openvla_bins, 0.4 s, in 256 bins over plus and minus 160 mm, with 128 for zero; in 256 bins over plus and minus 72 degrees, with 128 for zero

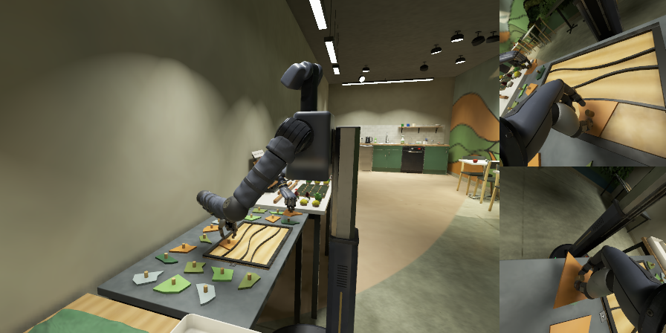R 246 258 1605, 1 99 14, 53 12 -84, 2, tips 15 34 125, 16 59 126, 6 44 66, -10 40 59, -21 40 53. L -101 334 1280, 2 99 14, -97 6 -24, 17, tips 15 -24 124, 15 -69 126, 7 -43 68, -10 -42 60, -22 -40 54. Base. Camera 1354, 0 -99 -14

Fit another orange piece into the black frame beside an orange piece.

91 139 47 127 158 133 0 128 128 128 128 128 128 128 128 128 128 129 127 128 129 127 92 111 119 127 107 126 46 128 128 128 128 128 128 128 128 130 128 129 131 128 129 130 128 128 128
